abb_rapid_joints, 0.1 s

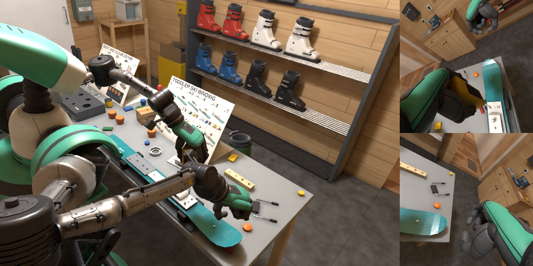R joints 66 140 -64 138 88 -43 35, 301 -478 226, 1 0 -100, 92 -38 2, 6, tips 17 32 107, 18 63 108, 6 44 74, -10 40 66, -21 39 59. L joints 108 -3 -89 92 81 -57 34, 363 -256 243, 1 -2 -100, -40 92 -2, 36, tips 15 -21 124, 21 -72 126, 4 -72 126, -12 -62 121, -28 -68 109. Torso joints 253. Base. Camera -129 -750 817, 61 57 -55, 70 -71 5
T_ROB_R: MoveAbsJ [65.7,139.6,-64.0,137.9,87.9,-42.7,35.1], vmax, fine, tool0;
T_ROB_R: g_MoveTo 6.4;
T_ROB_R: Set_thumb [17.3,31.7,106.8];
T_ROB_R: Set_index [17.8,62.5,107.6];
T_ROB_R: Set_middle [6.3,43.7,74.3];
T_ROB_R: Set_ring [-9.7,40.3,65.7];
T_ROB_R: Set_little [-21.0,39.1,59.5];
T_ROB_L: MoveAbsJ [107.8,-2.6,-88.9,91.7,80.6,-57.4,34.0], vmax, fine, tool0;
T_ROB_L: g_MoveTo 35.7;
T_ROB_L: Set_thumb [15.1,-21.0,124.3];
T_ROB_L: Set_index [21.1,-71.8,125.6];
T_ROB_L: Set_middle [4.2,-71.7,125.5];
T_ROB_L: Set_ring [-12.2,-62.4,120.5];
T_ROB_L: Set_little [-27.8,-67.6,109.5];
Set_torso [253.1];
Set_base [0.0,0.0,0.0];

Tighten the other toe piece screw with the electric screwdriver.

T_ROB_R: MoveAbsJ [65.5,139.4,-64.4,138.0,87.3,-42.4,35.5], vmax, fine, tool0;
T_ROB_R: g_MoveTo 5.8;
T_ROB_R: Set_thumb [17.4,32.3,106.9];
T_ROB_R: Set_index [17.6,62.7,107.4];
T_ROB_R: Set_middle [6.3,43.9,74.5];
T_ROB_R: Set_ring [-9.8,40.3,65.7];
T_ROB_R: Set_little [-21.6,38.9,59.6];
T_ROB_L: MoveAbsJ [105.5,-2.1,-87.3,90.8,86.0,-56.1,21.0], vmax, fine, tool0;
T_ROB_L: g_MoveTo 20.5;
T_ROB_L: Set_thumb [18.7,-57.3,111.4];
T_ROB_L: Set_index [20.3,-50.9,119.3];
T_ROB_L: Set_middle [4.4,-57.2,120.7];
T_ROB_L: Set_ring [-12.2,-62.6,120.7];
T_ROB_L: Set_little [-27.7,-67.5,109.4];
Set_torso [255.5];
